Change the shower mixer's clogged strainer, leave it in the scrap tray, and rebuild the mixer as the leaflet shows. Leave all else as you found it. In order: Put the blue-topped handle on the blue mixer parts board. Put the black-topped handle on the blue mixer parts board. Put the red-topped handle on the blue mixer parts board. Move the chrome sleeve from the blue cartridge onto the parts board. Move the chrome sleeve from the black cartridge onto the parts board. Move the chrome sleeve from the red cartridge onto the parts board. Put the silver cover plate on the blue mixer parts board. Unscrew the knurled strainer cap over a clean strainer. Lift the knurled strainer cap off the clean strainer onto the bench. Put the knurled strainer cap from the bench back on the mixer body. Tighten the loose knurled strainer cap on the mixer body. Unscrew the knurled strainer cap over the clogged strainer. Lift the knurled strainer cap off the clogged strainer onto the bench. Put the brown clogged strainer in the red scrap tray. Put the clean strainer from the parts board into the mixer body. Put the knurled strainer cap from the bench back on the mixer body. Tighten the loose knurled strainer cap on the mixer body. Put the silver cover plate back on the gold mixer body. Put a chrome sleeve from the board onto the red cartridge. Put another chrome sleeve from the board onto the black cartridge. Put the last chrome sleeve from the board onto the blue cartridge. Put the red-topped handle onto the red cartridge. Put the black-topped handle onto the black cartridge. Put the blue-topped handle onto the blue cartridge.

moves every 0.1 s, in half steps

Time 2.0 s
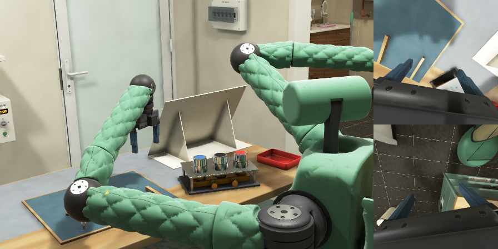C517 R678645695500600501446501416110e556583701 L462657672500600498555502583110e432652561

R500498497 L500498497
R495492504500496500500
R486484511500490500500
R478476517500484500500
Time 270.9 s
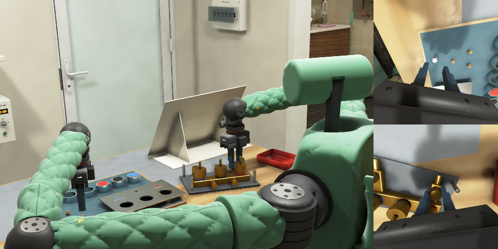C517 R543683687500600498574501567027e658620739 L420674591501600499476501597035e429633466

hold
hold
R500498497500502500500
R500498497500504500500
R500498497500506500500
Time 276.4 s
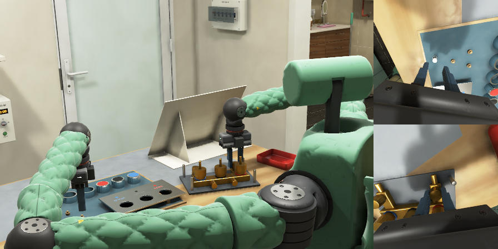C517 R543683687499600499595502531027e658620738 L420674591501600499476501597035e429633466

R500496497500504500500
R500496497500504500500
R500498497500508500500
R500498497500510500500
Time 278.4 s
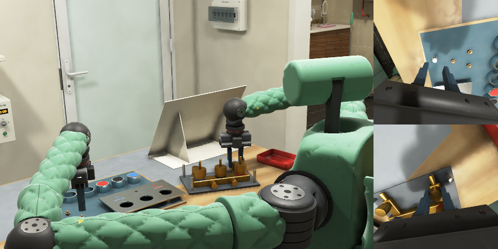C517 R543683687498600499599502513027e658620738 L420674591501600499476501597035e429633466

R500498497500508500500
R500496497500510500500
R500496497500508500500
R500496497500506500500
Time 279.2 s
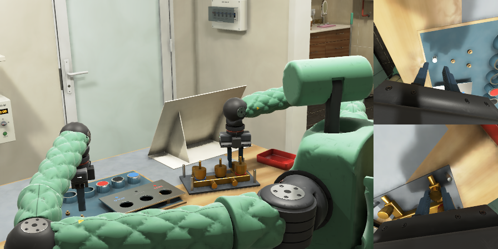C517 R543683687498600499600502506027e658620738 L420674591501600499476501597035e429633466

hold
hold
hold
hold
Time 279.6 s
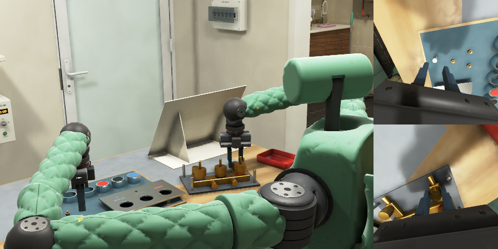C517 R543683687498600499600502505027e658619739 L420674591501600499476502597035e429633466

R500496497500512500500
R500496497500522500500
R500496497500528500500
R500496497500526500500
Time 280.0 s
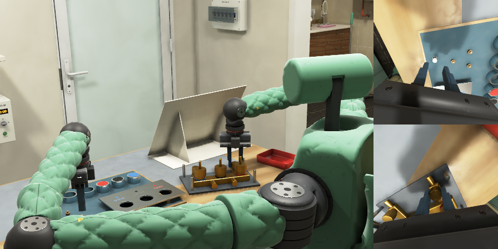C517 R543683687498600499600501493027e658619739 L420674591501600499476501597035e429633466

R500496497500518500500
hold
hold
R500496497500504500500
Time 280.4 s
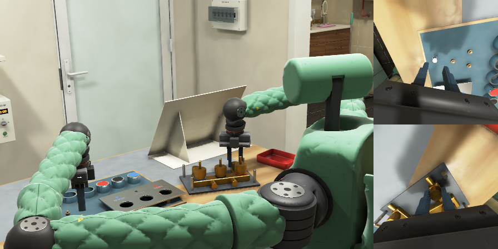C517 R543683687499600499599501486027e658619739 L420674591501600499476501597035e429632466

R500496497500506500500
R500496497500508500500
R502498499500510500500
R502496499500510500500
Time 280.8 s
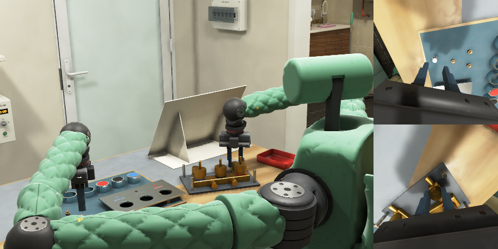C517 R542683687499600499598501482027e658619739 L420674591501600499476501597035e429632466

R500496497500508500500
R500496497500506500500
R500496497500504500500
R502496499500504500500
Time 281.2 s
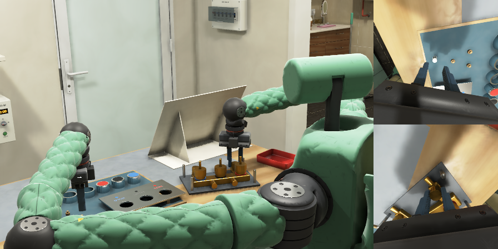C517 R542683687499600499598501478027e658619739 L420674591501600499476501597035e429633466

R502498499500504500500
R502498499500504500500
R502498499500504500500
R500498497500506500500
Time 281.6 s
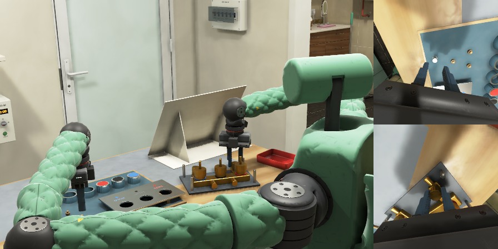C517 R542683687499600499597501476027e658620739 L420674591501600499476501597035e429632466

R500498497500508500500
R500498497500508500500
R502498499500508500500
R502498499500510500500e490490500
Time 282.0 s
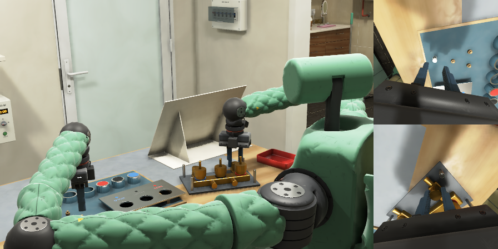C517 R542683687498600499596501472027e658620739 L420674591501600499476501597035e429633466

R502498499500510500500
hold
R502498499500504500500
R502498499500504500500
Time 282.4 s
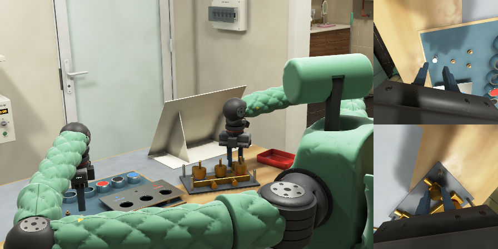C517 R542683687498600499595501468027e658619738 L420674591501600499476501597035e429633466

hold
R502498499502504499500
hold
R502498499500504500500
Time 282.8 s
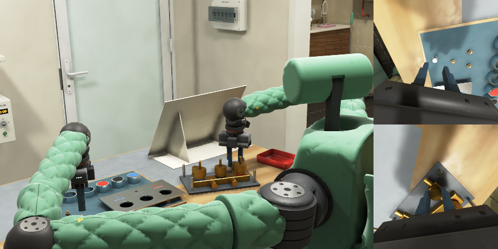C517 R542683687499600499594501466027e658618738 L420674591501600499476501597035e429633466

hold
hold
R502498499500510500500
R502498499500520500500
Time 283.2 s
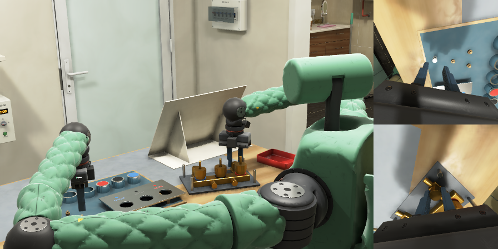C517 R542683687498600499593501464027e658619738 L420674591501600499476501597035e429632466

R502498499500524500500
R502498499500526500500
R502498499500526500500
R500498497502524499500
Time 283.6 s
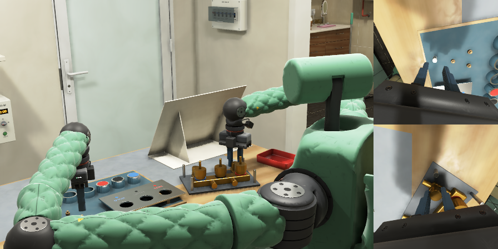C517 R542683687498600499585501448027e658619738 L420674591501600499476501597035e429633466

R500498497502516499500
hold
hold
R502498499500500500514
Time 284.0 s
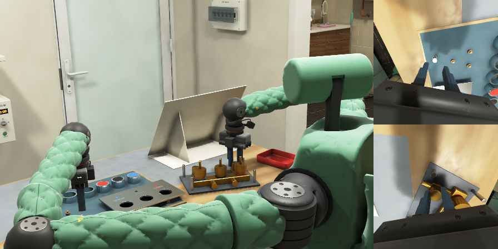C517 R542683687499600500582501442026e657619739 L420674591501600499476501597035e429633466

hold
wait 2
R500496497
hold
hold
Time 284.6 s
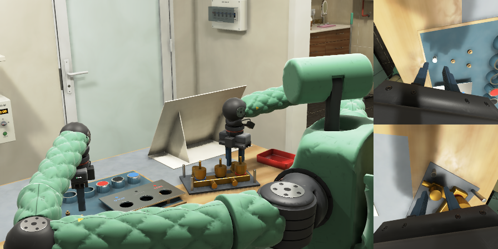C517 R542683687499600500582501443040e657619739 L420674591501600499476501597035e429632466

hold
R502484499
R500472497
R498458497
R491450494501496502500e485474497
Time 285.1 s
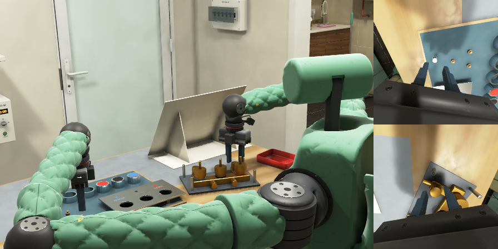C517 R542679687499600500582501443040e657617738 L420674591501600499476501597035e429632466

R476450491500492500500
R456456486500490500500
R438472482500488500500
R431490480500488500500
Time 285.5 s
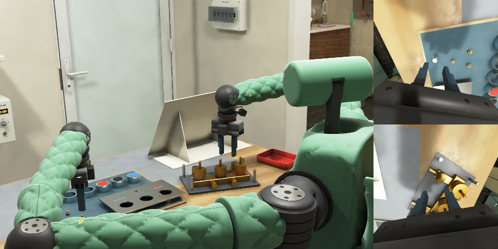C517 R533671684499600500586501448040e648610738 L420674591501600499476501597035e429633466

R427498480500488500500
R423498481500488500500e403466501
R424498480500488500500
R429500479500488503500
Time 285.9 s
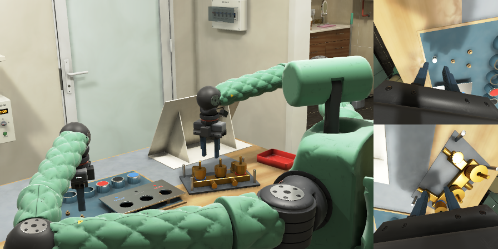C517 R517671681499600500590500456040e629603738 L420674591501600499476502597035e429633466

R438514482500490503500
R448528485501492502500
R469540489500494500500e444504500
R486544495
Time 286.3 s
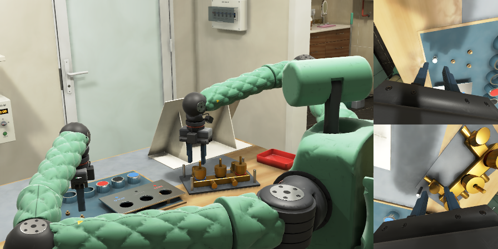C517 R506677677499600500592501462040e616602738 L420674591502600499476501597035e429633466

R497538500
R503532500
R502516499
R502504499
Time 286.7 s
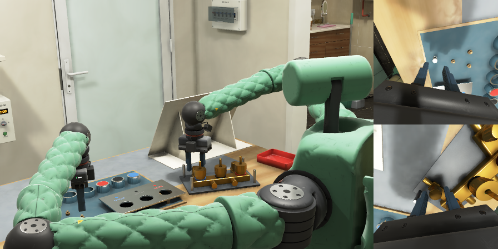C517 R506683677499600499593501462040e614604739 L420674591501600499476501597035e429633466

hold
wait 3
R503496500
R504498502
hold
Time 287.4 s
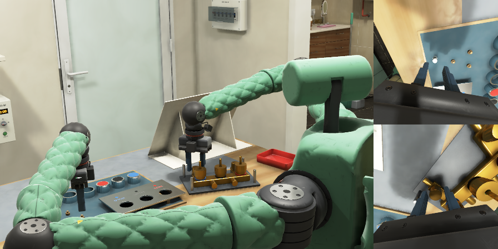C517 R506684678499600499593501462040e615605739 L420674591502600499476501597035e429633466

hold
R502496499
hold
R502498499500500500460
R502498499
hold
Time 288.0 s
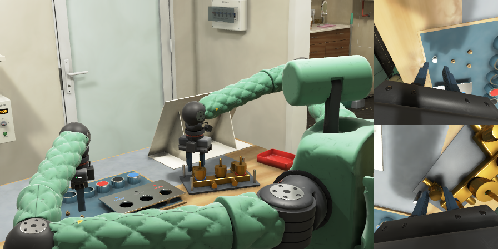C517 R506683678499600499593501462028e615605739 L420674591502600499476501597035e429633466

hold
hold
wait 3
R503498500500486500500
R503498500500468500500
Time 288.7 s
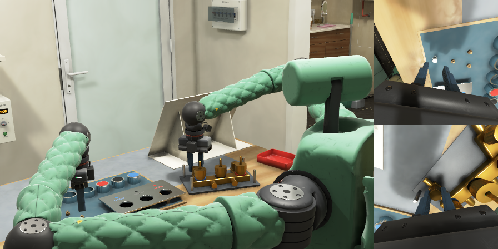C517 R506683678499600499595501468027e615605739 L420674591502600499476501597035e429633466

R503498500500448500500e491508502
R503498500500432500500
R503498500500418500500
R503498500500410500500e492514503
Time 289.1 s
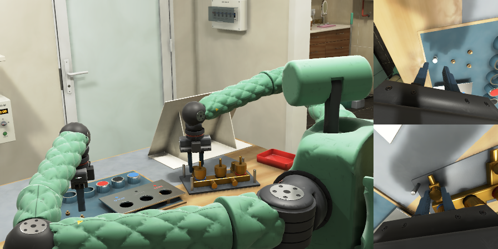C517 R507683678499600499598501518027e615607739 L420674591502600499476501597035e429633466

R503498500500406500500
R503498500500404500500e492512503
R503498500500408500500
R502498499500406500500
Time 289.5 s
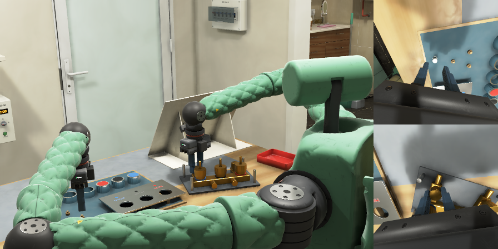C517 R507683678500600499565501576027e615609740 L420674591501600499476501597035e429633466

R500498500498404501500e491514504
R500498500498406501500
R500498500500408500500
R500498500500406500500e490514500
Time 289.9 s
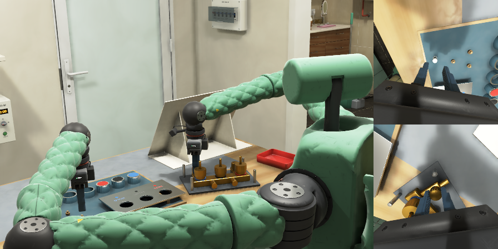C517 R507683679501600499503501600027e615612741 L420674591501600499476501597035e429633466

R499498498500406500500
R499498498500404500500e490512500
R499498498500406500500
R499498498500404500500e490512503
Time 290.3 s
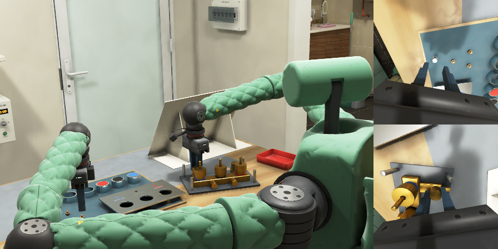C517 R507683680502600500438501579027e615614741 L420674591501600499476501597035e429634466

R500498497498406501500
R500498497498408501500e490510503
R500498497500408500500
R500498497500406500500
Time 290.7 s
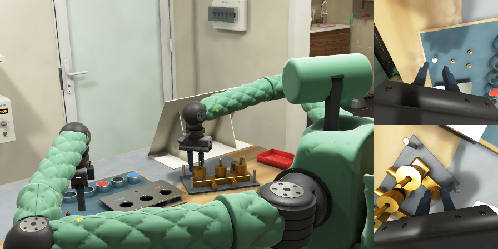C517 R506683681501600501403501524027e615615742 L420674591501600499476501597035e429632466

R500498497500404500500e490512500
R502498496500404500500
R502498496500406500500
R502498496500408500500e488510501
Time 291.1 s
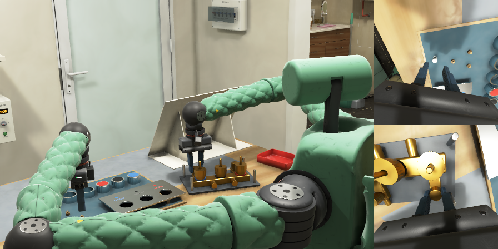C517 R505683680500600502410501457027e615618742 L420674591502600499476501597035e429633466

R502498496500408500500
R503498498500404500500
R503498498500406500500e490510500
R503498498500408500500
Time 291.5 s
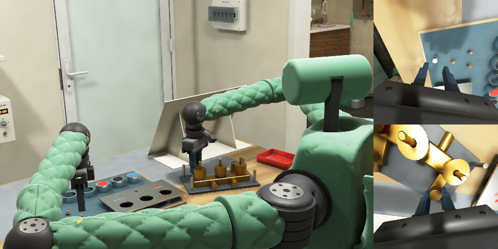C517 R505683679499600502457501410027e615619742 L420674591502600499476501597035e429633466

R503498498500414500500
R503496498500422500500e490508500
R504496499500440500500
R504496499500456500500
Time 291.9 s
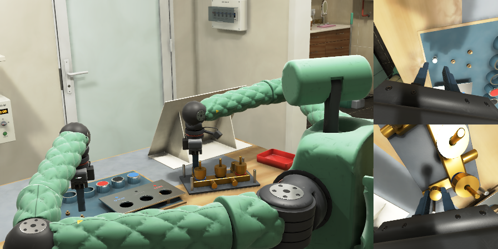C517 R505683679499600501506501400027e615620742 L420674591502600499476501597035e429633466

R504496499500476500500
hold
hold
R503498500500500500500
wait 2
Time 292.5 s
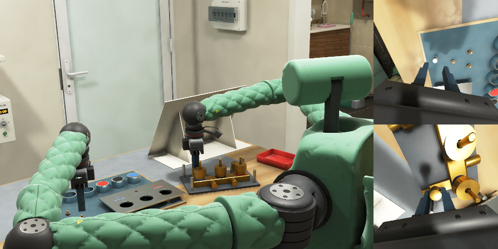C517 R505683679499600501514501401027e615621743 L420674591502600499476501597035e429633466

hold
R503498500500500500500
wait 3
R503498500500502500515
R503498500500502500511
hold
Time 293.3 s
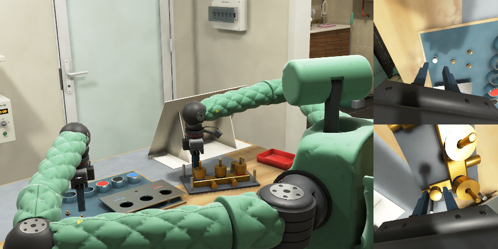C517 R505683679499600501514501401040e615621743 L420674591502600499476501597035e429633466

hold
hold
R502498499500512500500
R503498498500528500500
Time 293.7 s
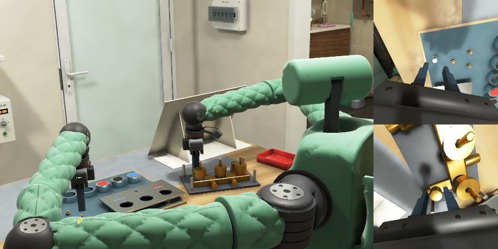C517 R505684679499600501509501400038e615621743 L420674591501600499476501597035e429633466

R503498498500548500500
R502498499500566500500e489496499
R502498499500580500500
R502496499500594500500e490492497
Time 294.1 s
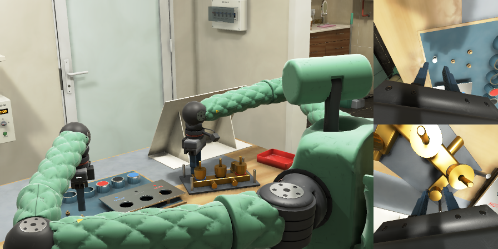C517 R505684679500600501459501409038e615620742 L420674591501600499476501597035e429633466

R503498498500598500500
R502496499500600500500e490492497
R502496499500602500500
R503496500500602500500
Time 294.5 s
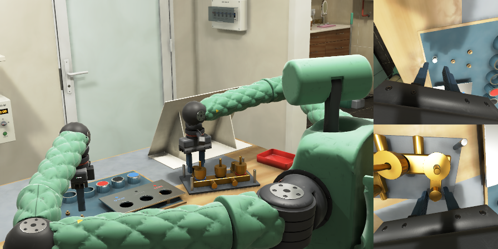C517 R505683680501600501409501459038e615618742 L420674591501600499476501597035e429633466

R503498500500600500500e492494499
R502498499500600500500
R500496497500602500500e490490497
R502498499500600500500
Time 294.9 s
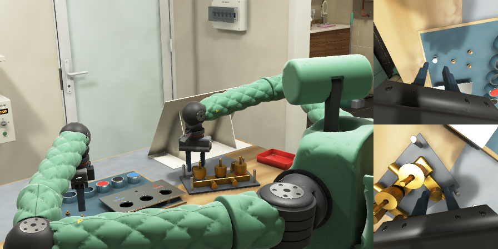C517 R506684680502600500404502529038e615616742 L420675591502600499476501597035e429633466

R503496500500600500500e493492498
R503498500500602500500
R502498499501602502500
R502498499500600500500e490492497
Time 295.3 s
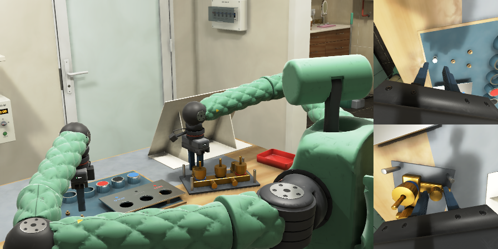C517 R507684680501600499449501586038e615614741 L420674591501600499476501597035e429633466

R502496499500598500500
R502496499500600500500
R502498499500600500500e490492497
R503498500500600500500
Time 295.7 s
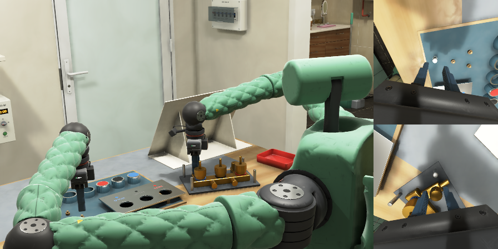C517 R507683679501600498518502598038e615612741 L420674591502600499476501597035e429633466

R502498499500600500500e489488496
R502498499500602500500
R502496499500600500500
R502498499502600499500e488490497
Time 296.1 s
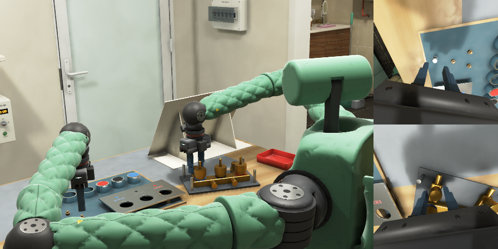C517 R507683678499600498579502561038e615610740 L420674591501600499476501597035e429633466

R502498499502598499500
R500496500500600500500e489486496
R502496499500594500500
R503496500500586500500
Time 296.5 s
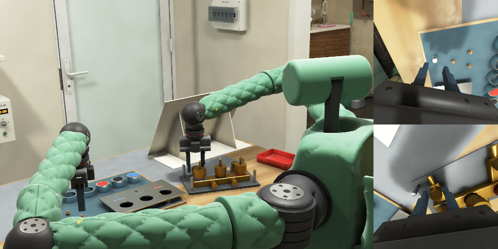C517 R506683678499600499600501496038e615607739 L420674591501600499476501597035e429633466

R502498499500574500500
R503498500500554500500e490492497
R502498499500532500500
R502496499501514502500
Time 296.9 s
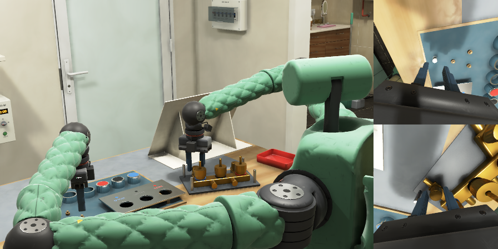C517 R506683678499600499593501462038e615605739 L420674591501600499476501597035e429633466

hold
R503498500500500500462
hold
hold
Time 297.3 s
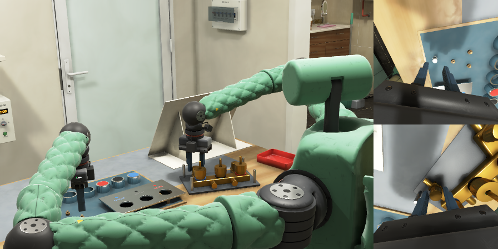C517 R506684678499600499592501462027e615605739 L420674591502600499476501597035e429633466

hold
hold
hold
R502496499500486500500
R500496500500468500500
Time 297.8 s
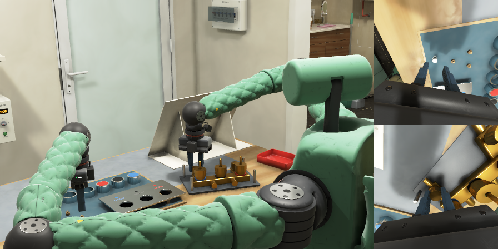C517 R506684678499600499595501468026e615605739 L420674591501600499476501597035e429633466

R502496499500448500500
R502496499500432500500
R502496499500418500500e490510503
R502496499500410500500
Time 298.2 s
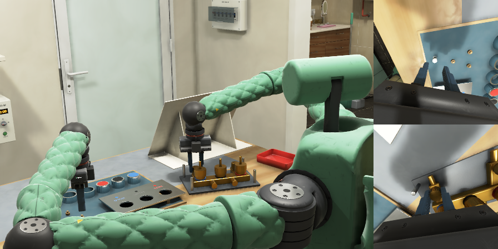C517 R507684678499600499598501520026e615607740 L420674591501600499476501597035e429633466

R502496499500406500500
R502496499500408500500e491512502
R502496499500406500500
R502496499500404500500
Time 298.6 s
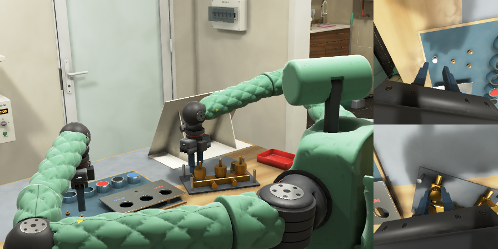C517 R507683679500600498565501576026e615609740 L420674591502600499476501597035e429633466

R502496499500404500500e491512502
R502496499500406500500
R502496499500406500500
R502496499500406500500e490512503
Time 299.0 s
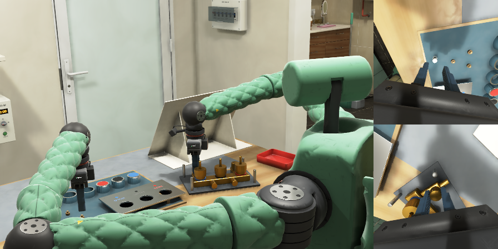C517 R507683679501600499502501600026e615612741 L420674591501600499476501597035e429633466

R502496499500406500500
R502496499500408500500
R500496497500404500500e490512503
R500496497500406500500
